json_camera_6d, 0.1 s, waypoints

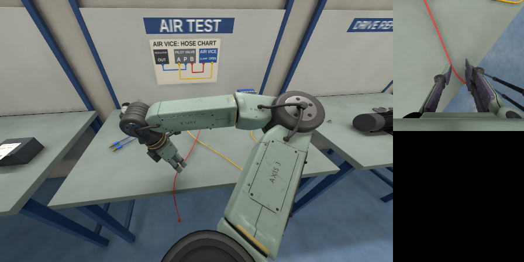R -74 127 509, 31 63 71, 70 35 -62, 30. Base. Head 11 40. Camera 511, 0 -77 -64
{"arm": {"position": [-0.074, 0.127, 0.509], "rotation": [0.640, -0.690, 0.337, 0.702, 0.348, -0.621], "gripper": 0.030}, "base": [0.000, 0.000, 0.000], "head": [0.196, 0.699]}

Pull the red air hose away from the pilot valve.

{"arm": {"position": [-0.083, 0.136, 0.497], "rotation": [0.423, -0.750, 0.509, 0.881, 0.210, -0.423], "gripper": 0.030}, "base": [0.000, 0.001, 0.000], "head": [0.198, 0.699]}
